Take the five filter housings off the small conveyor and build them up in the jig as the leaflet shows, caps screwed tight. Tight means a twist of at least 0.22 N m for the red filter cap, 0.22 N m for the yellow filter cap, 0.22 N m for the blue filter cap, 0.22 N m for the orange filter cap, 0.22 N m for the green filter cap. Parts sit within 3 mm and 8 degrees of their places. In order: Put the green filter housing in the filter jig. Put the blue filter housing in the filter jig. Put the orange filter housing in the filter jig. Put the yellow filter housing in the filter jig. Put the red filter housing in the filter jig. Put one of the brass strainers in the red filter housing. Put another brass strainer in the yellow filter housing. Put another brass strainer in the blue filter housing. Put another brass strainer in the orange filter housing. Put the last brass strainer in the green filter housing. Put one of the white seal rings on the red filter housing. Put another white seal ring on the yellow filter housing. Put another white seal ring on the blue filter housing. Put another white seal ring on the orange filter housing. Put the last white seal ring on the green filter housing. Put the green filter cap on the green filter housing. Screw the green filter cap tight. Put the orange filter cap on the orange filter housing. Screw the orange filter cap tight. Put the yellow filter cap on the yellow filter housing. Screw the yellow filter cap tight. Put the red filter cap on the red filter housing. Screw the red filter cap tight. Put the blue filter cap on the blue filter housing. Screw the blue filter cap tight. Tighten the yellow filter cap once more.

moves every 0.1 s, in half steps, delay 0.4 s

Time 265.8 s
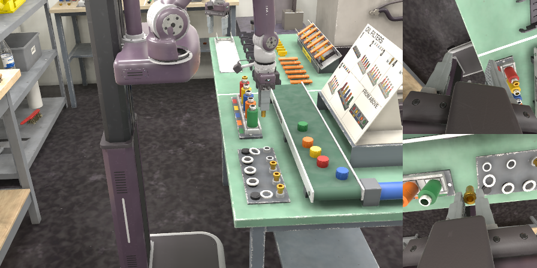C529 R543666610501600499513499401021e525542603 L507646746500600500587500450057e490528717

R483494623
R483496625504504501500
R483496625504508501500
R483494623502510500500
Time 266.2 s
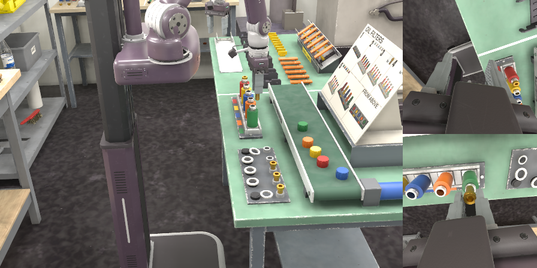C529 R540663636501600499515498401021e518542619 L507646746500600500587500450057e490528716

R484494617502510500500
R487496599502510500500
R490496575502508500500
R494496542
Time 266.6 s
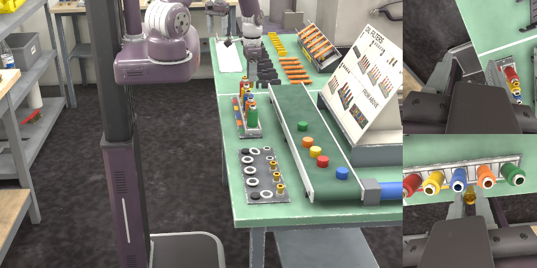C529 R536663662500600499510499401021e512548632 L507646746500600500587500450057e490527716

hold
R498500500502502500500
R498498498
R498500498
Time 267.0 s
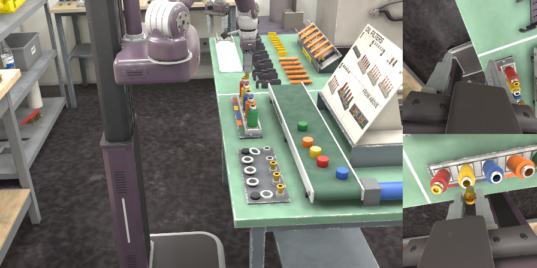C529 R535662679500600499505499400021e508554639 L507646747500600500587500450057e490527716

R498512498
R497526495
R497536495
R497540495
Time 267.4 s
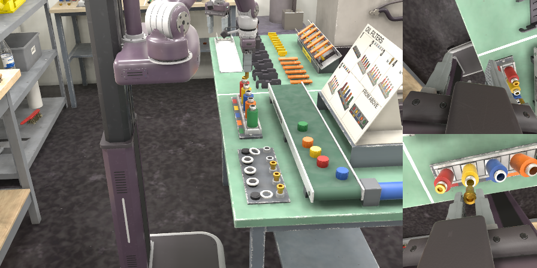C529 R535662679500600500504500400021e509554639 L507646746500600500587500450057e490527716

R498538498
R498534498
R498530498
R498524498
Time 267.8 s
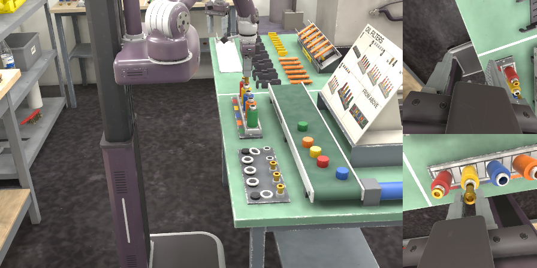C529 R534669678499600499504500400021e510559640 L507646746500600500587500450057e490527716

R498514498
hold
hold
hold
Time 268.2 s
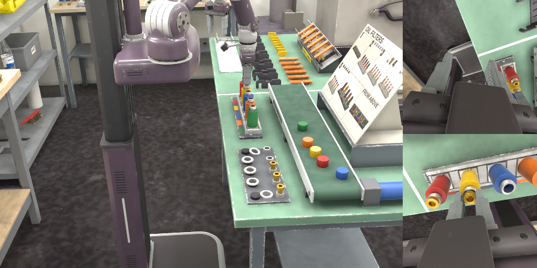C529 R534676678499600500504500400021e510565642 L507646746500600500587500450057e490527716

R498504498500500500519
hold
hold
hold
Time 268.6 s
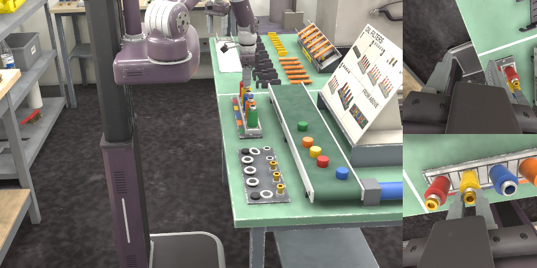C529 R534676678500600500504500400021e510565642 L507646746500600500587500450057e490527716

R497494495
R499476496
R499456492500498500500
R502448470500496500500
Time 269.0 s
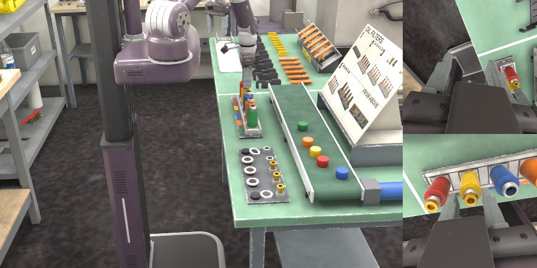C529 R534677678500600500504500400040e510565642 L507646746500600500587500450057e490527716

R504456444500492500500
R508474412500490500500
R511492386500488500500
R511504372500488500500
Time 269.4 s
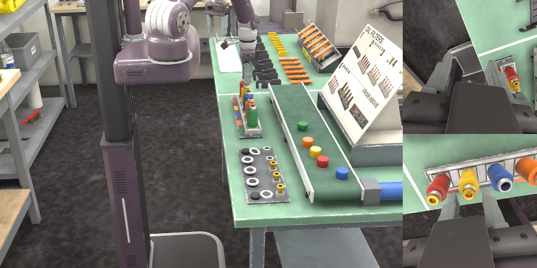C529 R535670676500600500505500400040e510559639 L507646746500600500587500450057e490527716

R512508370498490500500
R512508370498494500500
R512508370498496500500
R512508370
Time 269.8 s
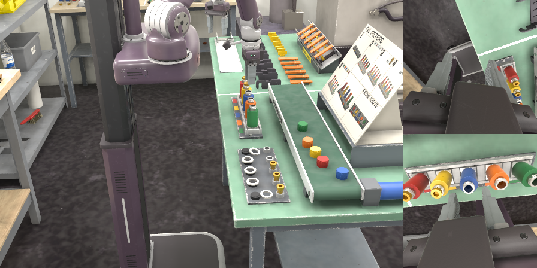C529 R537667655500600501513501401040e514549629 L507646746500600500587500450057e490527716

R512510370
R512516370498502500500
R511522372498506502500
R511528374500508500500
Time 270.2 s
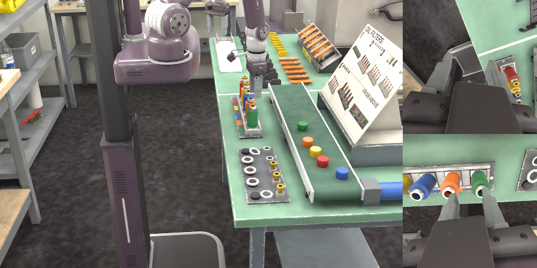C529 R540669628500600501517501401040e522546615 L507646746500600500587500450057e490528716

R513532375500508500500e531528403 Le500500502
R513534375500508500500e514534397 Le499500504
R513534375500510500500e508536396 Le501500504
R511534376500510498500e508536398 Le501500504
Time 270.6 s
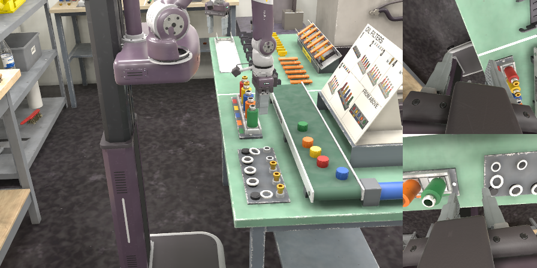C529 R543674601500600500514500401040e531548597 L507646746500600500587500450057e490528717

R510534380500508498500
R510528398498506498500
R507522422498504500500
R502512454
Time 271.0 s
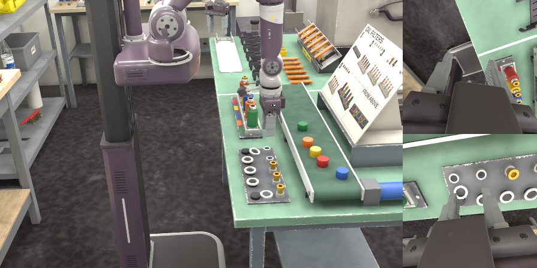C529 R546682572500600501507501400040e533556575 L507645746500600500587500450057e490527717

hold
hold
hold
R498520500
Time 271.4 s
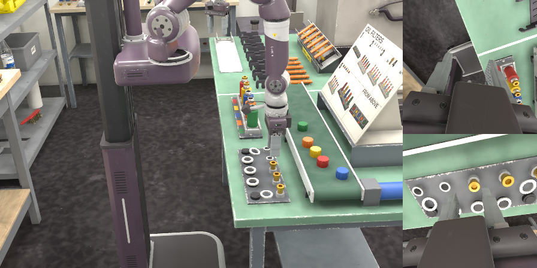C529 R547686559500600500505500400040e534561562 L507645746500600500587500450057e490527717

R496542497
R496546497
R496536497e498536500 Le500500502
R496518499e496520499
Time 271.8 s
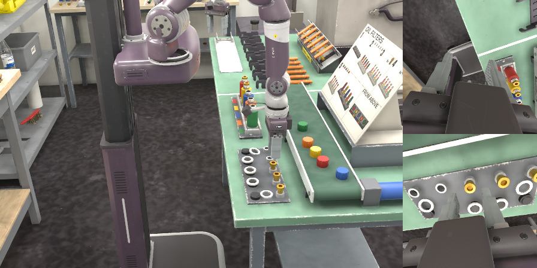C529 R547688559500600500504500400040e534562562 L507646746500600500587500450057e490527717

R498504500e496506499
hold
hold
hold
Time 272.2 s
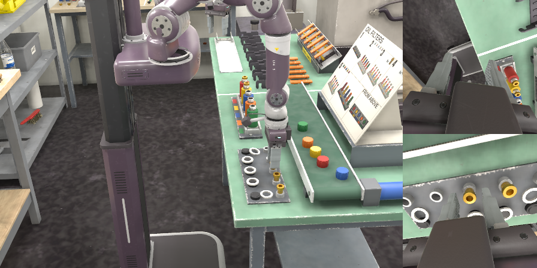C529 R547696558500600500504500400040e535570562 L508645746500600500587500450057e490527717

R498500500500502500460
hold
hold
hold
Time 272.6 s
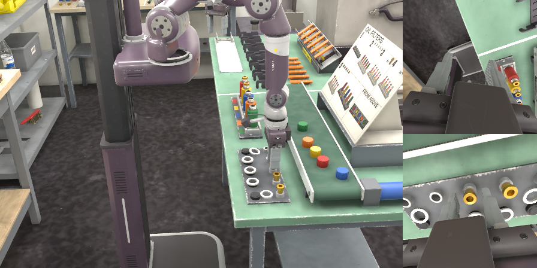C529 R547696559500600500504500400040e535570562 L507645746500600500587500450057e490527717

R498496498
R498480498
R498460498
R498442500
R498432500
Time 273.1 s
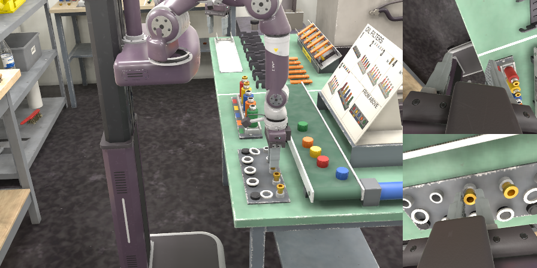C529 R547696559500600500504500400021e535570562 L507645746500600500587500450057e490527717

R498438500
R498452500
R498472498
hold
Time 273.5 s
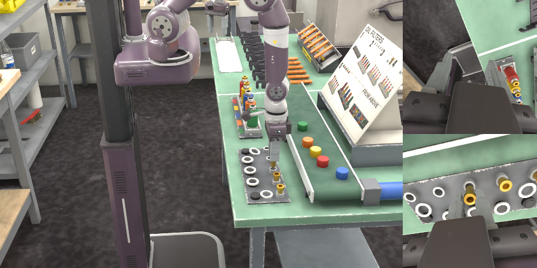C529 R547686559500600500504500400021e531559563 L507645746500600500587500450057e490527717

hold
hold
R497492526500498500500
R492484557
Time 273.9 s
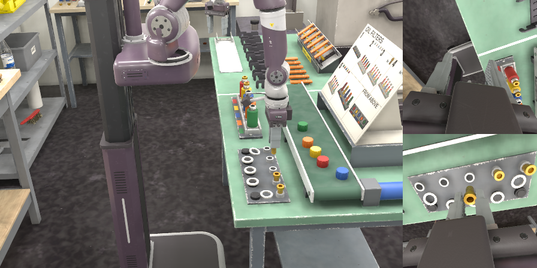C529 R547678559500600500504500400021e529553563 L507646746500600500587500450057e490527717

R488476587500496498500
R484472605502494500500
R482470615502494500500
R484468619502494500500
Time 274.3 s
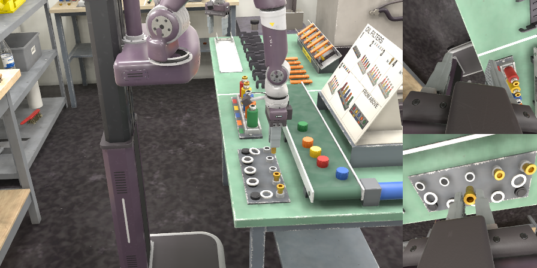C529 R546677562500600499504499400021e529552568 L507645746500600500587500450057e490527717

R484468619502494500500
R484468617502492500500
R484472619
R484476621502496502500
